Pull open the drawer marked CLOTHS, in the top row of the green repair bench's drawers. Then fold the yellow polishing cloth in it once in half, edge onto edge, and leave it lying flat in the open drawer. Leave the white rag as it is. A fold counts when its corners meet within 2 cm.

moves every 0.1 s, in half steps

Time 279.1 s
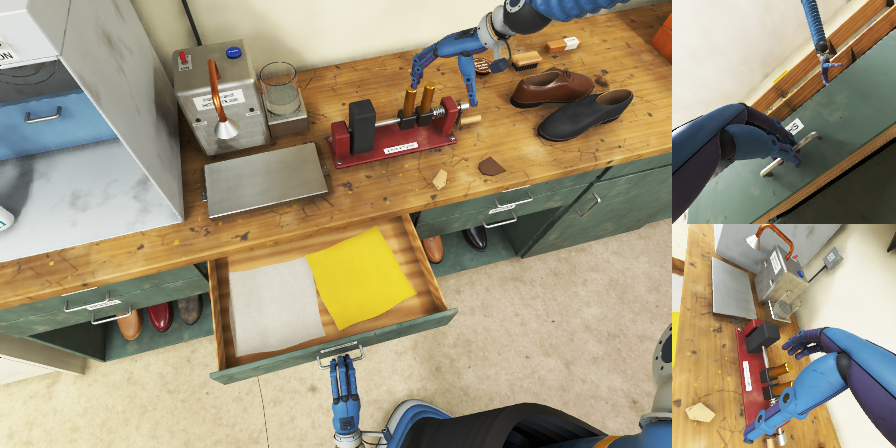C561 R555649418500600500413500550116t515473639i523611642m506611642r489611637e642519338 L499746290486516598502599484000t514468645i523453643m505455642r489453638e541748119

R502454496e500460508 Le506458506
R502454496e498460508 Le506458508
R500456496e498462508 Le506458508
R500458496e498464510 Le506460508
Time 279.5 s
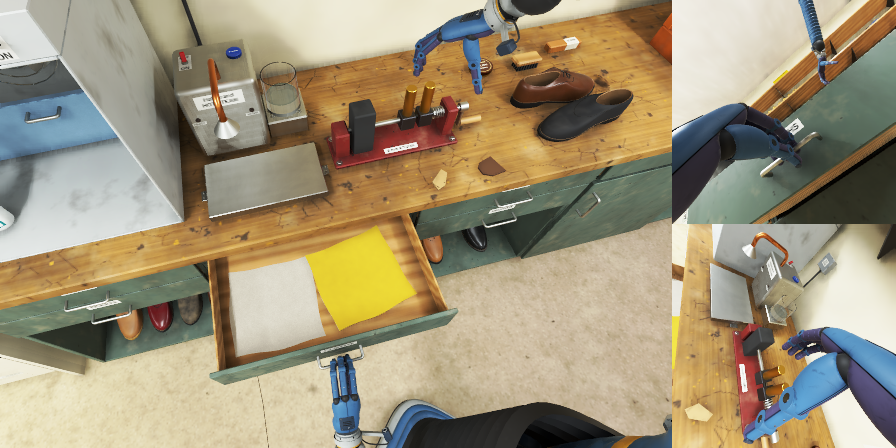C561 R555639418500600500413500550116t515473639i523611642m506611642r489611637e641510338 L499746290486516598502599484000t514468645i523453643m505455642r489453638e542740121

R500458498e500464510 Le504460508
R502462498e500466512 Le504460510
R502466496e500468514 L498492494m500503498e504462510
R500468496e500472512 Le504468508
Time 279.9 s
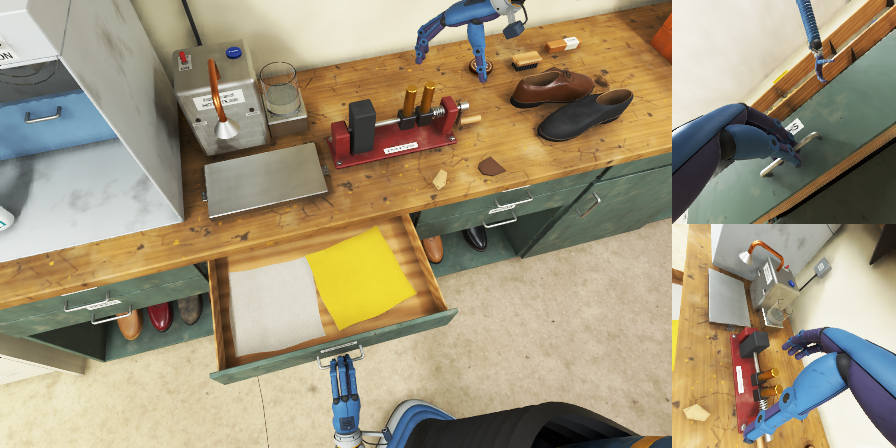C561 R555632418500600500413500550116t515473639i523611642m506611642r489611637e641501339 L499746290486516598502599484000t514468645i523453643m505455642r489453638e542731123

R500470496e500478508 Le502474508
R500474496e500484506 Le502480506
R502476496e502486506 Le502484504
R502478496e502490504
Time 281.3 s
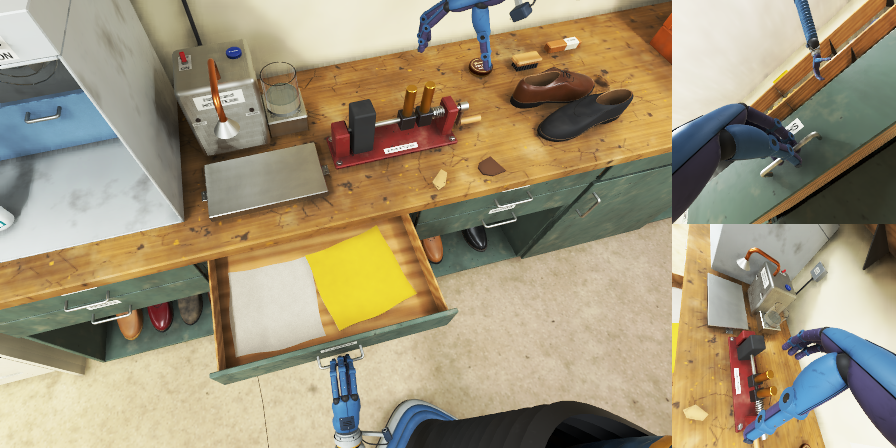C561 R555625418500600500413500550116t515473639i523611642m506611642r489611637e641495339 L499746290486516598502599484000t514468645i524453643m505455642r489453638e543725125

R500498496502500502500
R500502498502502504500
R500506500502502506500
R500510500502502506500
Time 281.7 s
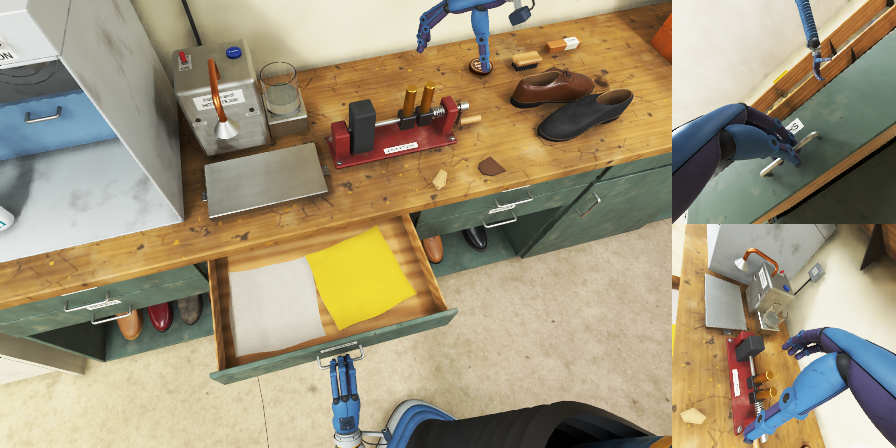C561 R554626419498600501414498551116t515473639i523611642m506611642r489611637e644496341 L499746290486516598502599484000t514468645i524453643m506455642r489453638e543725125

R500514498502504508500
R498518498504504510500
R498522498504504510500
R498524500504506510500
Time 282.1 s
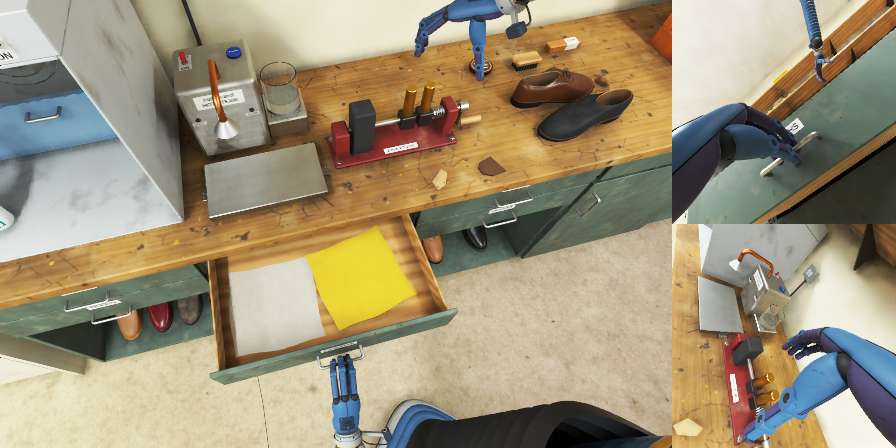C561 R554631419492600502415492553116t515473639i523611642m506611642r489612637e650502346 L499746290486516598502599484000t514468645i524453643m506455642r489453638e543725125

R496526500506508512500
R496530496506508514500
R496534494506508514500
R496536494504510512500e545562543
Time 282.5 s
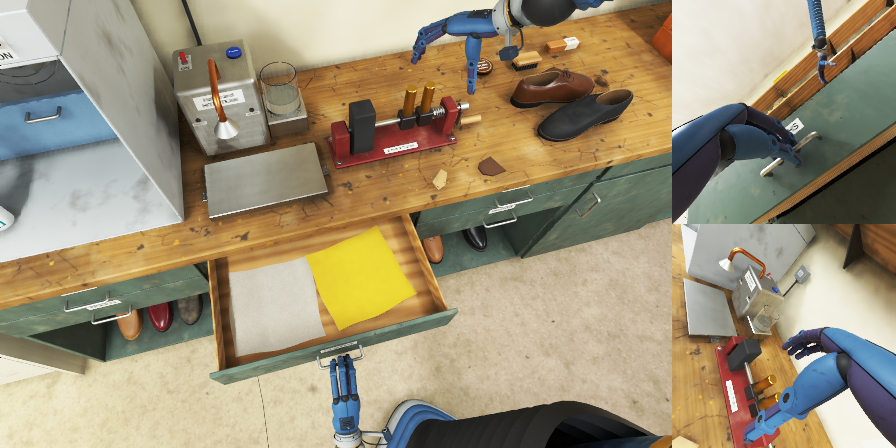C561 R552638420482598507420482557116t515473639i523611642m506611642r489612637e658511353 L499746290486516598502599484000t514468645i524453643m506455642r489453638e543725125

R494538492504512512500e545568543
R492540488504512512500e547576545
R492542486504514510500e547582545
R492544482504514508500e545586543
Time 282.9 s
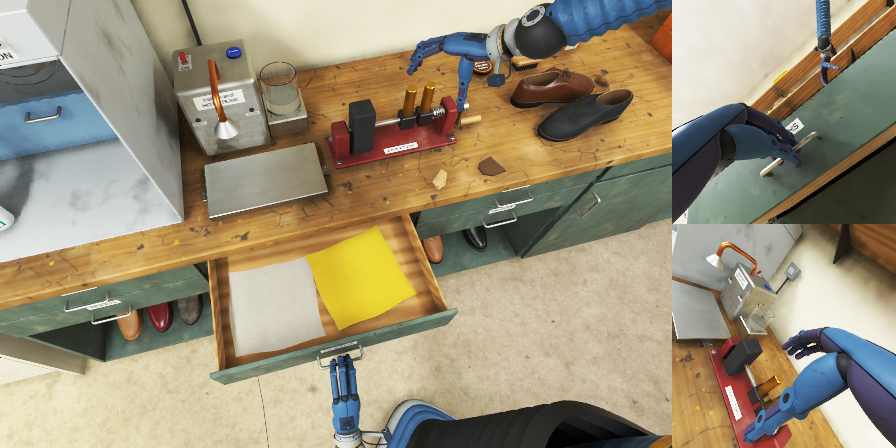C561 R550648418475596511427474564116t515473639i523611642m506611642r489612637e668525361 L499746290486516598502599484000t514468645i524453643m506455642r489453638e543725125

R490544478504514508500e541592543
R489544472502514508500e539596541
R489544468502516506500e535598541
R489546464500516504500e529604539
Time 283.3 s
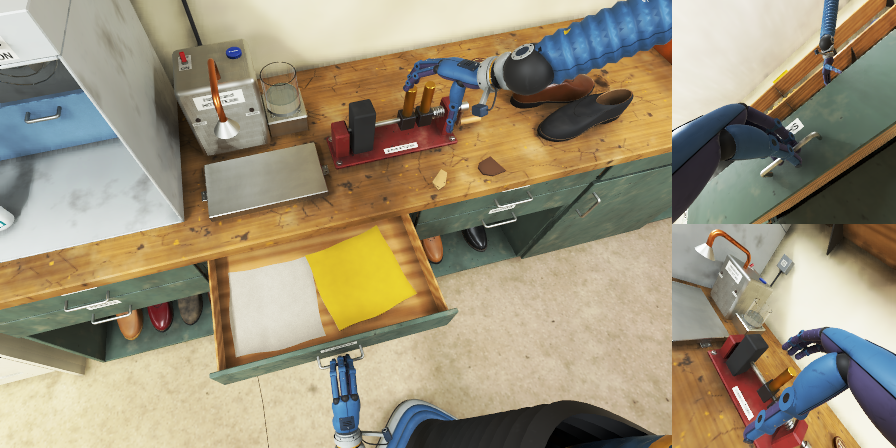C561 R547658414472595515436470571116t515473639i523611642m506611642r489612637e676544369 L499746290486516598502599484000t514468645i524453643m506455642r489453638e543725125

R487546460498514502500e525606537
R487546454498512500500e519608532
R487542450498512498500e513606530
R485540444496512496500e507608528
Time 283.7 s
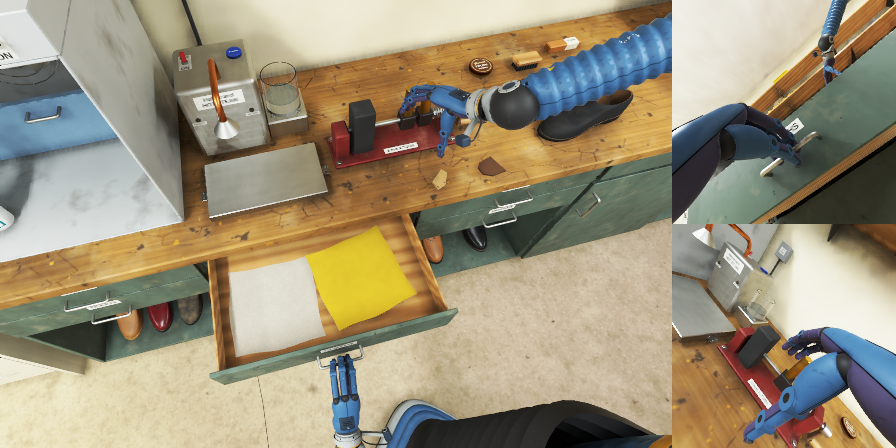C561 R545669405473595516444471577116t515473639i523611642m506611642r489612637e680565376 L499746290486516598502599484000t514468645i524453643m506455642r489453638e543725125

R485536442494512494500e506606524
R485534438494510494500e500608520 Lm500501500
R485532436494508492500e494600520
R485526434494506492500e492596516
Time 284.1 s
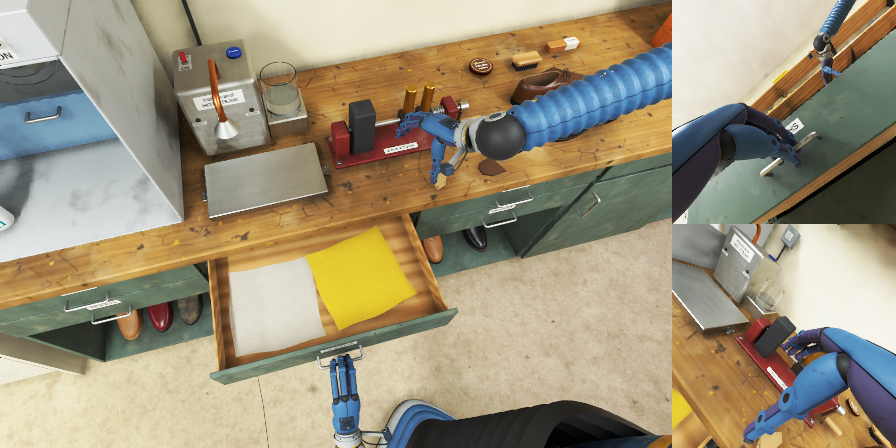C561 R542677393478597514449477583116t515473639i523611642m506611642r489612637e680587380 L499746290486516598502599484000t514468645i524453643m506455643r489453638e543725125

R487522434494504492500 Le500496500
R487524430492502490500 L498492494t504461491m500508493r501506497
R489512434494502490500
R489514436494500490500
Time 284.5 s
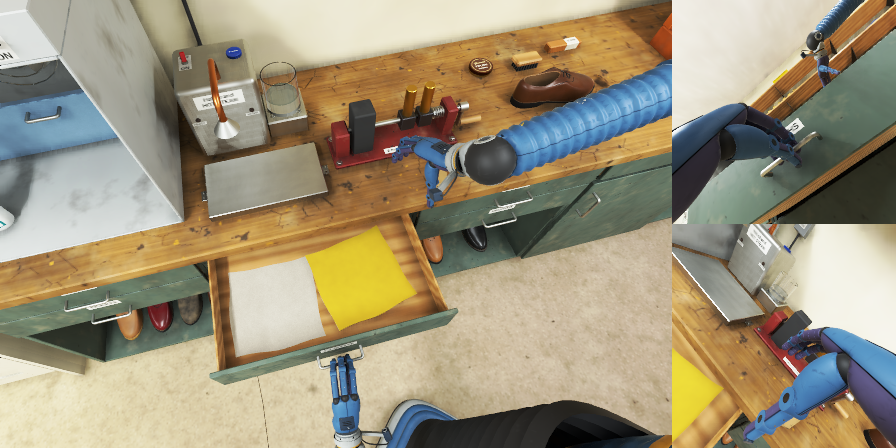C561 R539682379485598509449484585116t515473639i523611642m506611642r489612637e677606383 L499746290486516598503599484000t515468644i524453643m506456641r490453638e543725125

R491512438494500490500
R493506440494498490500e476562504
R493504444494498490500 Lt503461492m499507495
R495502450494498492500
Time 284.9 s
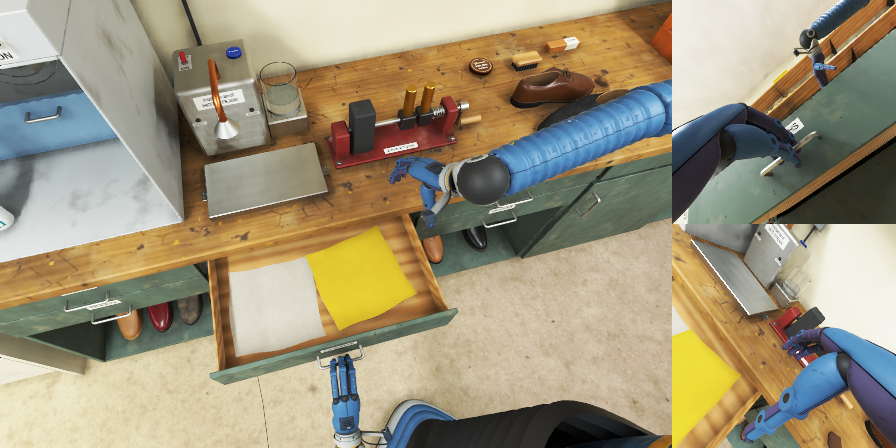C561 R538685367492600505448492585116t515473639i523611642m506611642r489612637e671621383 L499746290486516598503599484000t515468644i524453643m506455641r490453638e543725125

R497500454496498492500
R497498458496496494500
R497498462496496494500
R499496470498498494500 Li493522487m500506496r500507496
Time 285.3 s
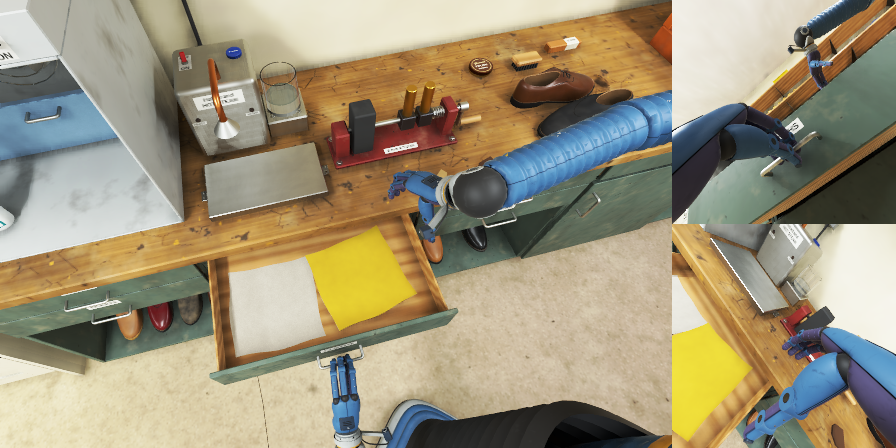C561 R537685358497600502446497584116t515473639i523611642m506611642r489612637e667630383 L499746290486516598503599484000t515468644i524453643m505455641r490453638e543725125

R498496476498498496500
R500496482
R500496486
R500496492500500498500
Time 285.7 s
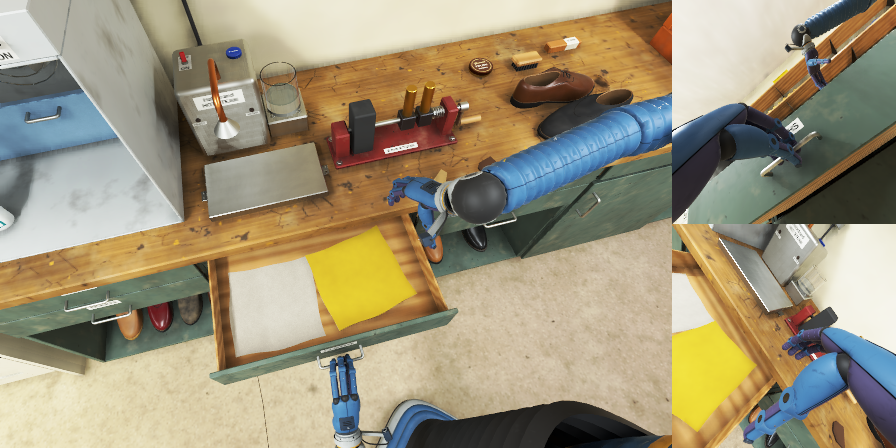C561 R537685355499600501445499583116t515473639i523611642m506611642r489612637e665633383 L499746290486516598503599484000t515468644i524453643m506455641r489453638e543725125

hold
hold
hold
R502496496
R502494494
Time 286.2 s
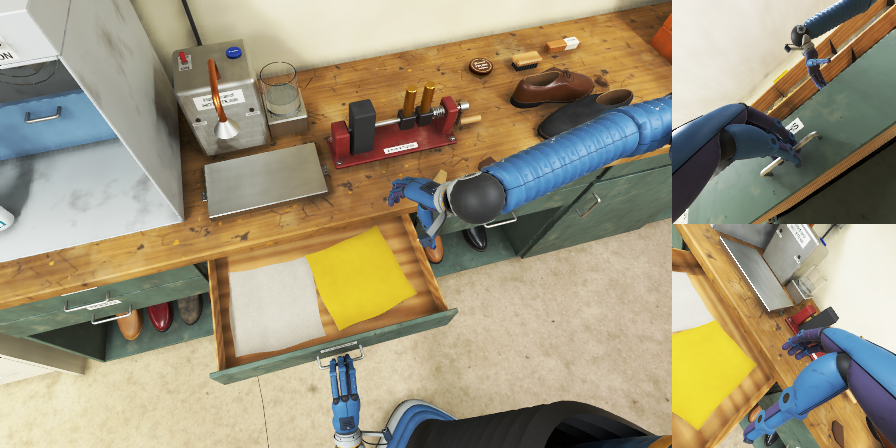C561 R537685355500600501445499583116t515473639i523611642m506611642r489612637e664634383 L499746290486516598503599484000t515468644i524453643m506455641r489453638e543725125

R502492494 Lm500505497r501508496
hold
hold
hold
R502504494t500503501i500497500m500497500r500497500 Lt501479497i496513493m500503498r500505498
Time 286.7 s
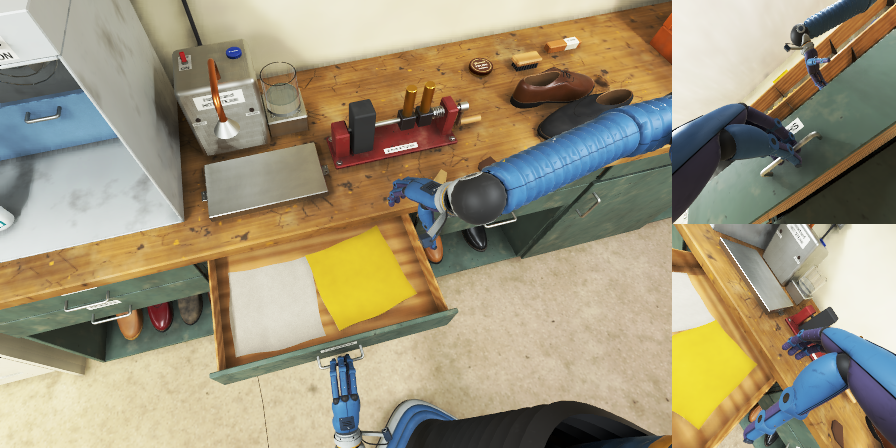C561 R537685354500600501445499583116t515473639i523611642m506611642r489612637e664634383 L499746290486516598503599484000t515468644i524453643m506455642r490453638e543725125

R502516490t500506502i500493500m500493500r500493500 Lt500498500i500501500m500501500r500501500
R502526486498500500500t500509502i500491500m500490500r500490500 Lt500501500i500499500m500499500r500499500
R504532484t500510501i500490500m500490500r500490500
R504538482t500509502i500490500m500490500r500490500 Lt500498500i500499499m500499499r500499499
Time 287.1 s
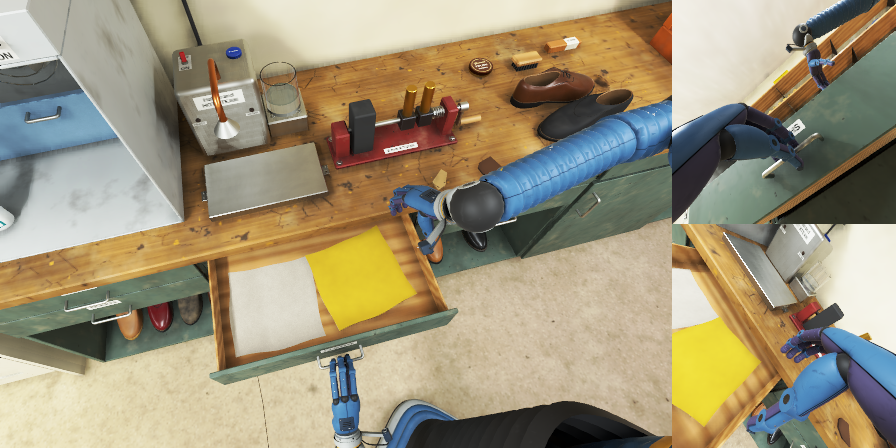C561 R538690352500600500445500583103t515483641i523601642m506601642r490601637e664637382 L499745289485516598502599484005t515473644i524451644m506453643r489452639e543725125

R504544482t500508502i500489500m500490500r500490500 L500496494i500499499m500499499r500499499
R504544482498500498500t500510501i500489500m500489500r500489500 L504494478496500500500t499501500i500496499m500496499r500495499
R504542482t500512500i500489500m500489500r500489500 L511488462488500498500t499505500i500490499m500488499r500490499
R504542480t500505499i500489500m500489500r500489500 L513472458476498496500t500511501i500485499m499487499r501487499
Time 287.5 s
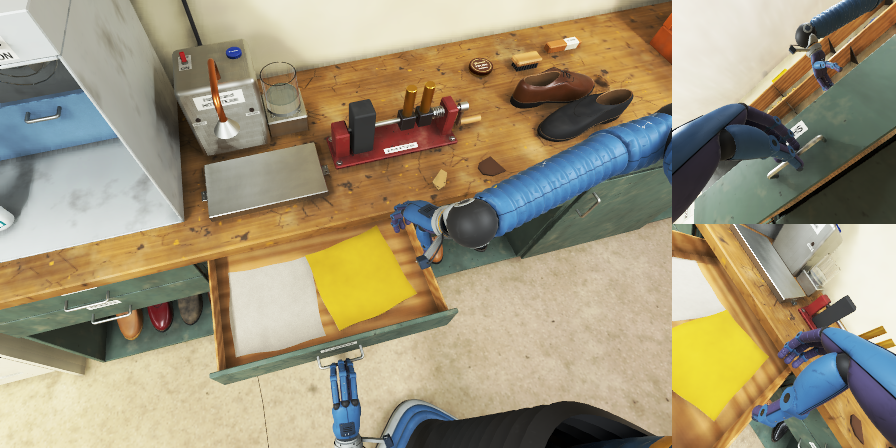C561 R539700349501600499445501583077t515495643i523587642m506587642r490588637e664642381 L499745285486520597503598480012t515474644i525447642m506448642r489446637e543724120

R504544480500498500500t500504500i500490500m500489500r500489500 L511452468468498495500t500512500i498487500m499485500r500488500
R504542484t500504498i500490500m500489500r500489500 L508440484464500495500t500512499i498490500m500489500r500489500
R502542486t500507499i500495500m500495500r500495500 L504434498464500493500t500511499i499492500m500490501r500490500
R502542486498500500500t500506501i500495500m500495500r500496500 L504432506464500493500t500507499r500493500
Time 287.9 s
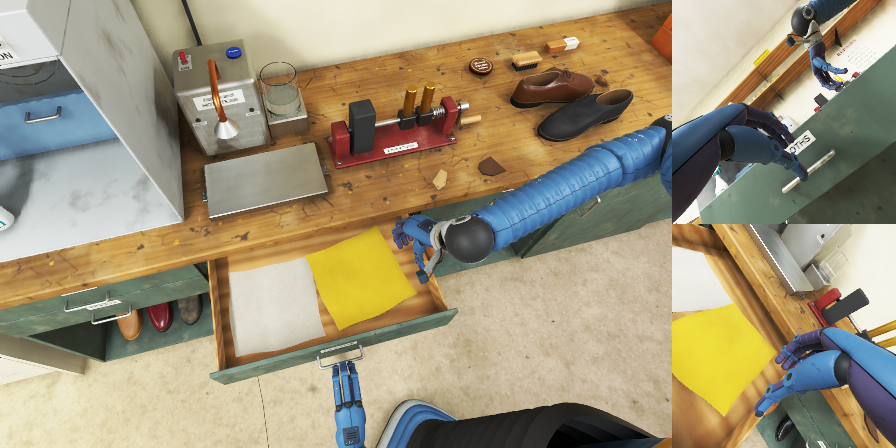C561 R539710346501600499444502583060t515499643i523575642m506574642r490575637e665647378 L501735282486544589507590457043t515489644i523431642m506431642r490431637e537718108

R504542486t500507501 L504432508462500493500t500503500m500497500
R504540488t500509501m500498500 L502432508462498493500t500499500
R502538488t500504501i500497500m500499500 L502434510462498495500t500498500
R502538490t500515502i499491498m500495499 L502438516464500493500t500498500
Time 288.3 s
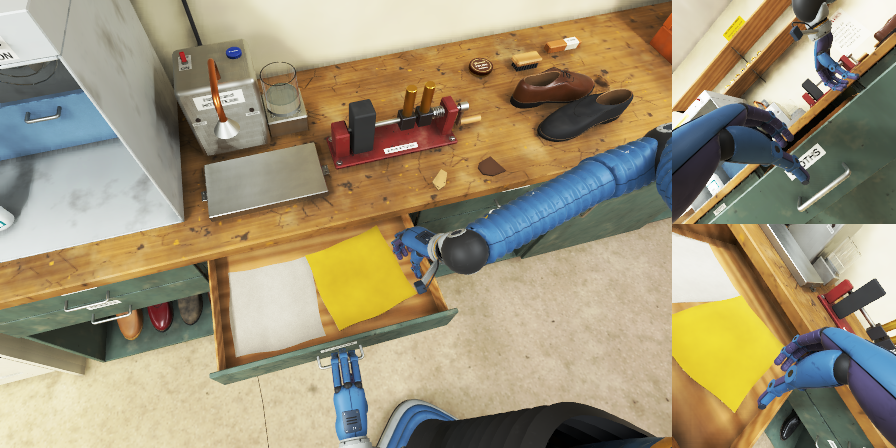C561 R540720344501600498444503583049t515508644i523571642m506572642r490573637e665652376 L502723283488567573512574434048t515491644i523428642m506428642r490427637e520714108

R502538490t500501500i500501500m501500500 L498444522464500493500t500498500
R502538492t500503500i500500499m500499500 L497450530462498493500t500499500
R502538492t500496499i501505501m500503501 L497454540462498493500
R504538490 L495464552462498493500
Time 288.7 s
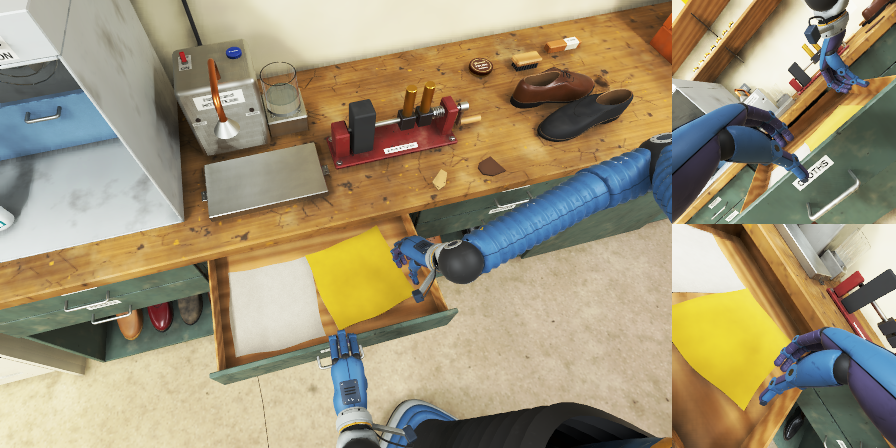C561 R540727342501600498444503583043t515512645i523569641m506570642r490573637e665657374 L501715288490583555515556419046t515489644i523428642m506428642r490427637e501712123

R504536492 L493472564462496491500
R502534492e496514492 L490480576462496491500
R502532492 L488488586462496491500
R502526492 L486500590462494493500
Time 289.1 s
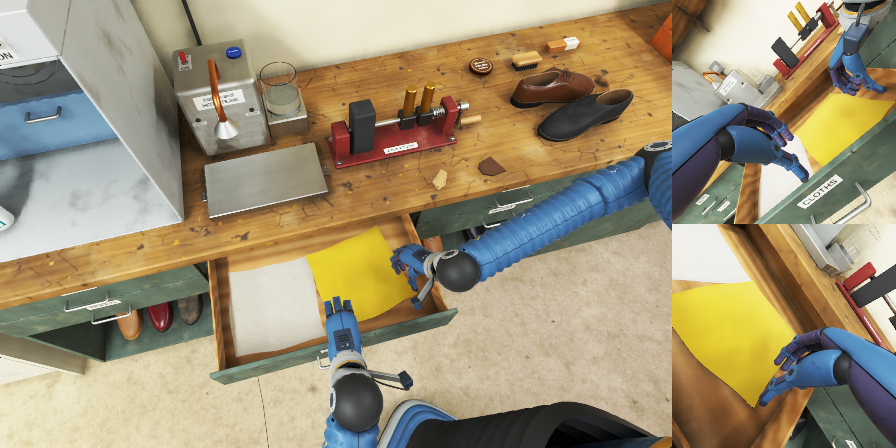C561 R541737341501600498444503583046t515511644i523571642m506572643r490573637e665660372 L499711304495596527521528406046t515489644i523428642m506428642r490427637e489710153

R502518494 L488516586464492493500
L491540570470492493500
R500498496 L493564552476492494500
L495580528484492496500
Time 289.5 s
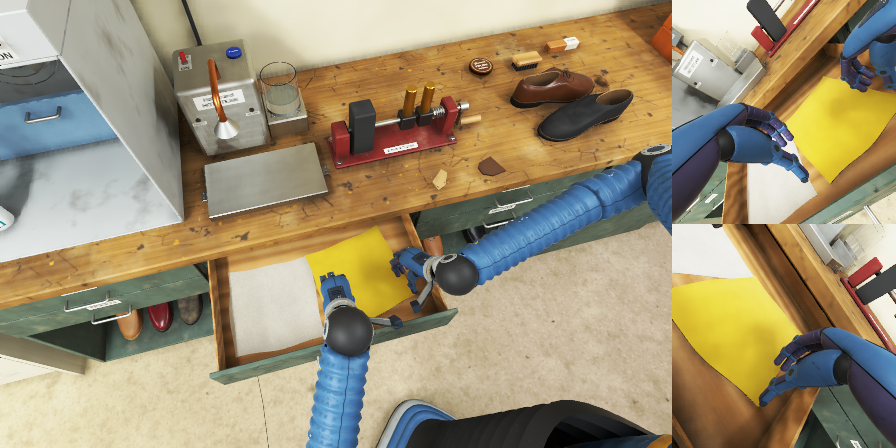C561 R541740341501600498444503583046t515511644i523571642m506572643r490573637e665662371 L497720318499600504527504404046t515489644i523428642m506428642r490427637e488708177

L498584508490494498500
L500578498494496500500
L500562498496496500500
L502534500
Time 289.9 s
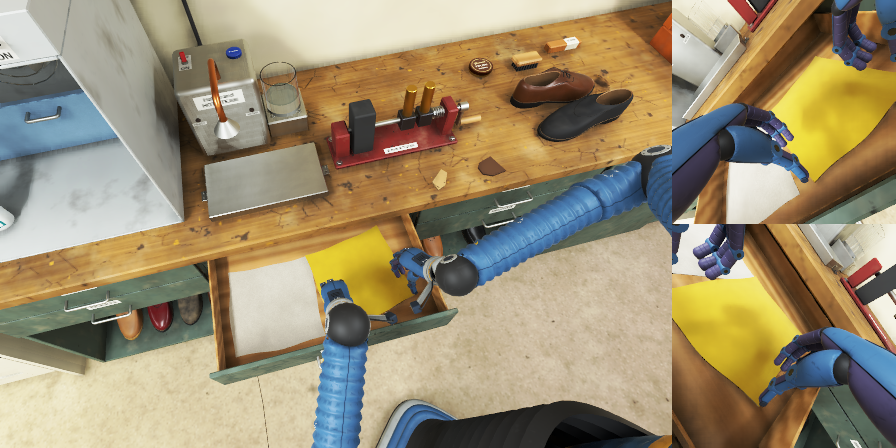C561 R541739340501600498444503583046t515511644i523571642m506572643r490573637e665662371 L497737319501600498530498405046t515489644i523428642m506428642r490427637e493711178

L500510498
L500498498
hold
hold
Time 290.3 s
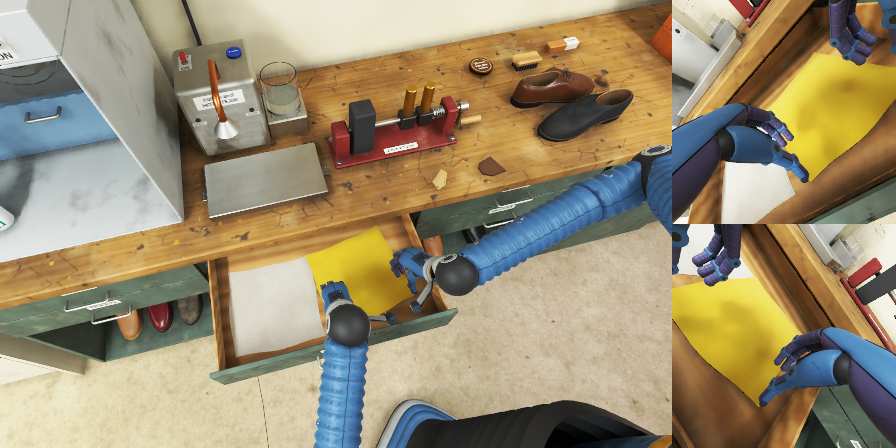C561 R541739340501600498444503583046t515511644i523571642m506572643r490573637e665662371 L497739319501600498531498405046t515489644i523428642m506428642r490427637e494711178

R498510498 L500510500e498498502
R494524500 L500526502
R492532500 L500534502
R494532498 L502536502
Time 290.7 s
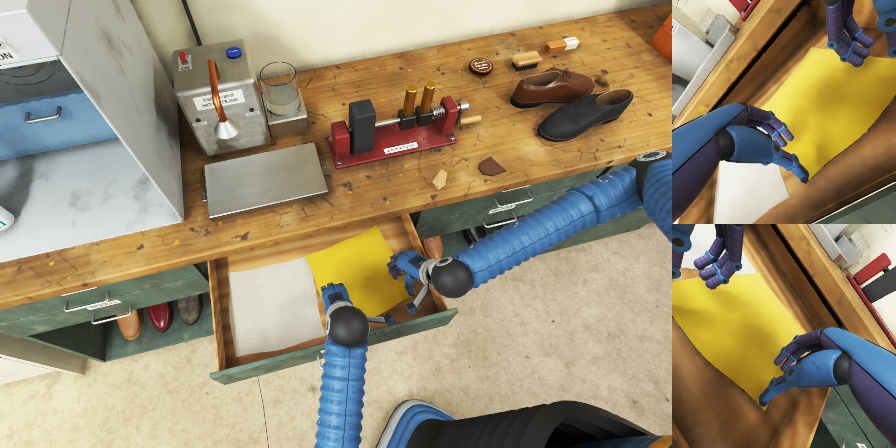C561 R539745341501600497444503583046t515511644i523571642m506572643r490573637e664665369 L497745320501600498531497405046t515489644i523428642m506428642r490427637e494712178

R498526498 L502530502
R500518498 L500520500
R500508496 L500508498502498500500
hold
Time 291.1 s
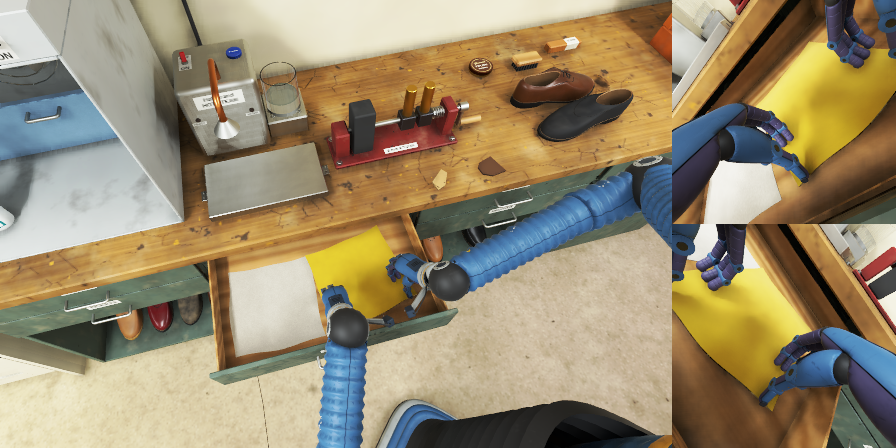C561 R539749341501600498444503583046t515511644i523571642m506572643r490573637e664668368 L497749320501600498532498405046t515489644i523428642m506428642r490427637e496713177

hold
Rt500499500
hold
hold
R500498498
Rm500500499 Lt500501500
R500498498t499499499
Ri500501500
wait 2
R500500498 L500500498
R500504500 L500502498
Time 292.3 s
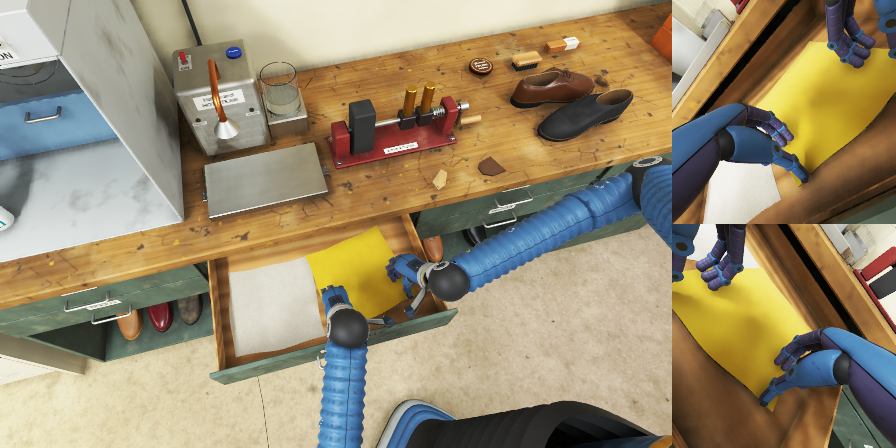C561 R539749341501600497444503583046t514511644i523571642m506572642r490573637e664668368 L497749320501600498532498405046t515489644i523428642m506428642r490427637e496713177

hold
Rm500500501
Rt500499500i500502501
R502502498
hold
R502502498500500498500t500504500i500498500m500497500r500497500 Lt500497500i500503500m500503500r500503500
R500500498t500505500i500495500m500495500r500495500 L502498498t500495500i500505500m500504500r500505500
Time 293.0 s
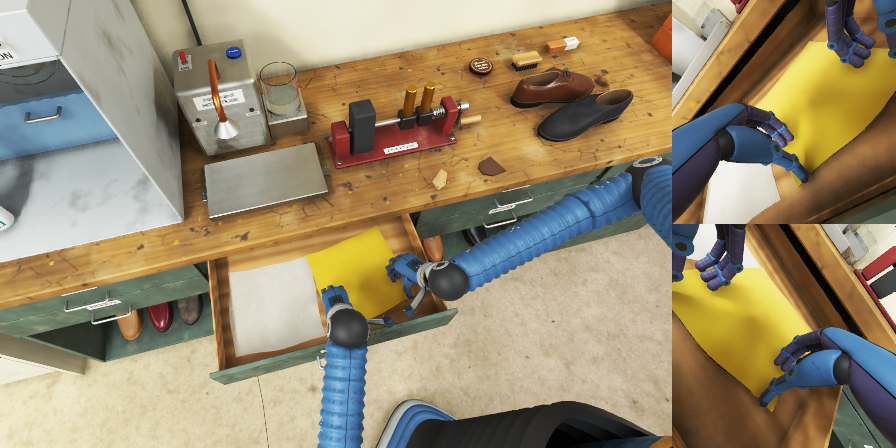C561 R539749341501600497444503583044t515512644i523570642m506570642r490571637e664668368 L497749320501600498532498405044t515489644i523429642m506429642r490429637e496713177

Rt500505500r500495500 L502498498498500500500
Rt500505500i500495500m500495500r500495500 Lt500495500i500505500m500504500r500505500
Rt500505500i500495500m500495500r500495500 Lt500495500i500505500m500504500r500505500
R500500498498500500500t500505500i500495500m500495500r500495500 L502498498t500495500i500505500m500504500r500505500
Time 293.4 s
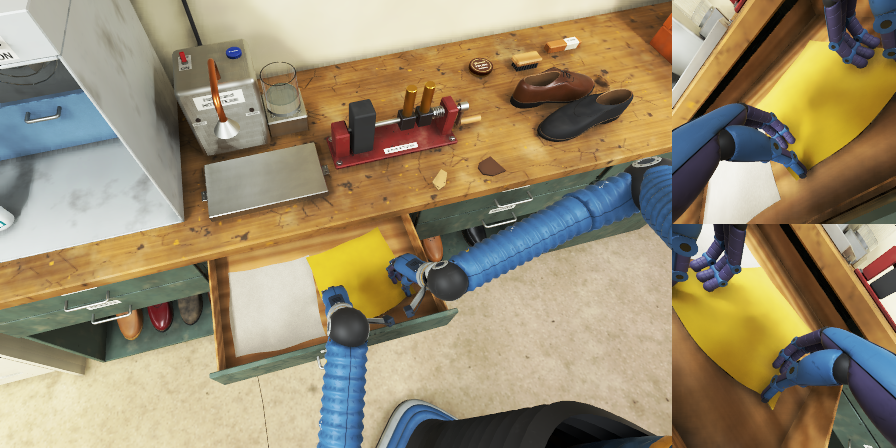C561 R539749341502600497444503583032t514517644i523564642m506564642r490565637e663668368 L497749320501600497532497405033t515482644i523435642m506435642r490436637e496713178

Rt500505500i500495500m500495500r500495500 L502498498498500498500t500495500i500505500m500504500r500505500
Rt500505500i500495500m500495500r500495500 Lt500495500i500505500m500504501r500505500
R500502496500500498500t500505500i500495500m500494500r500495500 L502498500t500495500i500506500m500504501r500505500
Rt501500500i500495500m500494500r500495500 Lt500495500i500506500m500504500r500505500
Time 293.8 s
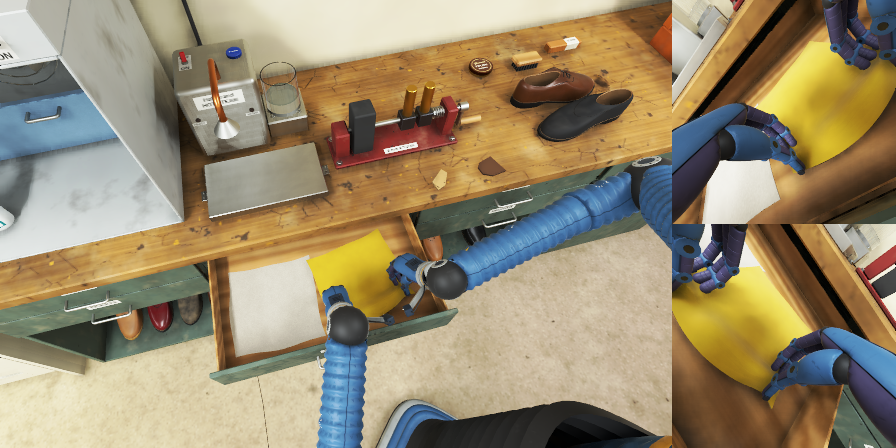C561 R539749341502600496444505583025t515520644i523559642m506560643r490558637e663668368 L497749321502600496532496405023t515478644i523440643m506440642r490442637e496712178

Ri500494500m500494499r500495500 Lt500495500i500506500m500505500r500505500
R500500498t500499500i500495500m500494499r500495500 Lt500495500i500506500m500505500r500505500
Ri500494500m500494500r500495500 Lt500495500i500507499m500505500r500505500
Ri500494500m500495500r500495500 L500496498t500495500i499507499m500505500r500505500
